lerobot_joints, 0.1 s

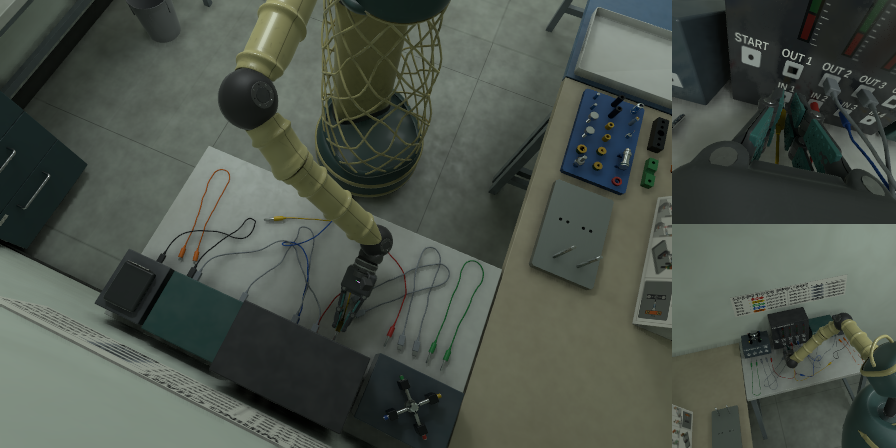R joints 87 43 46 86 13 74 134, 893 -507 65, 68 -65 -33, -70 -72 0, 13. Torso joints 830. Base. Camera 983 -580 1175, -30 13 -95, 34 94 2
{"j1.pos": 87.4, "j2.pos": 43.4, "j3.pos": 46.4, "j4.pos": 86.2, "j5.pos": 13.1, "j6.pos": 74.3, "j7.pos": 133.5, "grip.pos": 11, "t1.pos": 829.8, "forward.pos": 0.0, "left.pos": 0.0, "turn_left.pos": 0.0}

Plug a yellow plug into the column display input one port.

{"j1.pos": 87.3, "j2.pos": 43.3, "j3.pos": 46.4, "j4.pos": 85.4, "j5.pos": 13.1, "j6.pos": 73.6, "j7.pos": 133.4, "grip.pos": 6, "t1.pos": 829.8, "forward.pos": -0.1, "left.pos": 0.0, "turn_left.pos": 0.0}
